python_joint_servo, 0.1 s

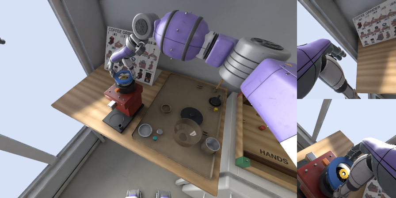R joints 88 11 -81 74 93 -60 -21, 477 121 247, 0 0 -100, 18 98 0, 78, tips 15 -1 126, 24 92 126, 6 93 126, -10 43 56. L joints 81 101 -50 112 93 -70 14, 356 450 417, 9 0 -100, -100 0 -9, 96, tips 15 12 123, 21 -106 124, 4 -106 125, -13 -107 122. Torso joints 542. Base. Head 1 51. Camera 77 2 580, 63 1 -78, 2 -100 0
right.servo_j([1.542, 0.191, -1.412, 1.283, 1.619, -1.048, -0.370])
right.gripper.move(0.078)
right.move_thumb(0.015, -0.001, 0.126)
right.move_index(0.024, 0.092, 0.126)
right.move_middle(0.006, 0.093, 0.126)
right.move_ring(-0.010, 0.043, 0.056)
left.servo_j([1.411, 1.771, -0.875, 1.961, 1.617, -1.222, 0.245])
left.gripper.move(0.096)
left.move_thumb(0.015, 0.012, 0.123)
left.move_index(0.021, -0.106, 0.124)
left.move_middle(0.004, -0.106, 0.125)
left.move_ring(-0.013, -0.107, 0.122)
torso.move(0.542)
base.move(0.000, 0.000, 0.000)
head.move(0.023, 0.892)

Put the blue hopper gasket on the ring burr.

right.servo_j([1.524, 0.193, -1.415, 1.283, 1.608, -1.034, -0.377])
right.gripper.move(0.063)
right.move_thumb(0.015, 0.018, 0.127)
right.move_index(0.023, 0.082, 0.127)
right.move_middle(0.006, 0.084, 0.125)
left.servo_j([1.411, 1.772, -0.876, 1.960, 1.618, -1.221, 0.244])
